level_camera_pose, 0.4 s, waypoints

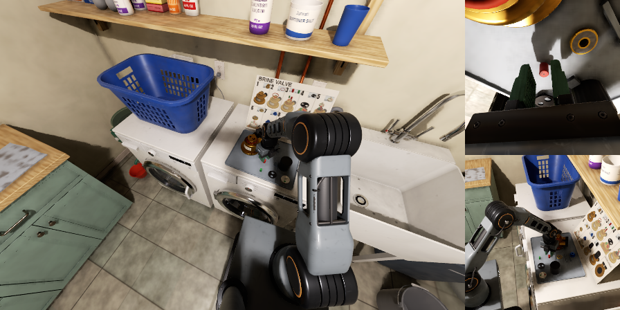R 164 653 459, 0 100 0, 87 0 49, 24. Base. Camera 698, 0 81 58, 100 0 0
R541663365500600500587500549024 B500500500

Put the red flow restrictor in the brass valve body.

R541668365500600500587500549024
